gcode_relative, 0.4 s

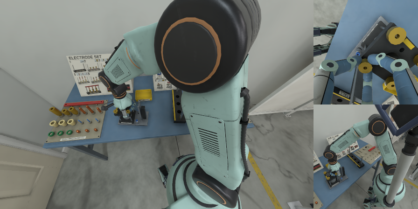R 396 205 1007, -1 0 -100, 95 -30 -1, 18, tips 0 -17 146, 15 4 146, -14 13 147. Base. Head -24 54. Camera 39 181 1520, 53 -24 -81, -41 -91 0

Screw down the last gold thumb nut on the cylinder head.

G91 G1 X0.2 Y0.4 Z-0.1 A0.0 B0.0 C0.0 S23.4
M100 (thumb) 0.0 -18.1 7.4
M100 (index) 24.0 3.1 10.2
M100 (middle) -16.7 21.8 11.3
